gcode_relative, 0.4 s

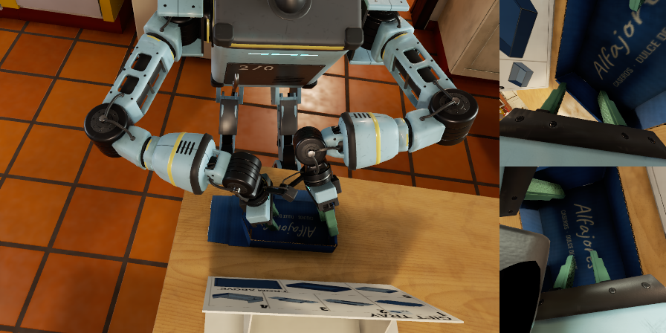R 505 -26 17, 5 43 -90, 99 -10 1, 30. L 530 103 42, 50 32 -80, -84 -5 -54, 60. Base. Camera 982 -192 942, -56 11 -82, 6 99 9

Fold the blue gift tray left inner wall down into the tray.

T1 G91 G1 X0.0 Y0.7 Z-0.9 A0.0 B0.0 C0.0 S30.0
T2 G91 G1 X1.3 Y1.0 Z-5.1 A0.7 B0.2 C0.4 S59.5
